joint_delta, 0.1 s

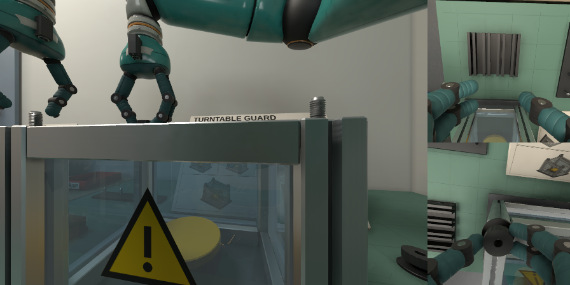R joints 128 38 -73 82 -72 99 2, 484 16 214, 1 0 -100, -30 -95 0, 26, tips 0 -24 145, 12 19 147, -12 19 147. L joints 131 69 -84 94 -65 98 26, 497 194 237, -1 0 -100, 88 -48 -1, 43, tips 0 31 145, 12 -30 146, -12 -30 146. Torso joints 419. Base. Head -17 0. Camera 187 -27 174, 96 -30 0, -30 -96 0

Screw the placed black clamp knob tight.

R500500500501500500500483t500507499i500496499m500497500 L500500500500500500500501t500501500i500501500m500501500 B500500500 E501500
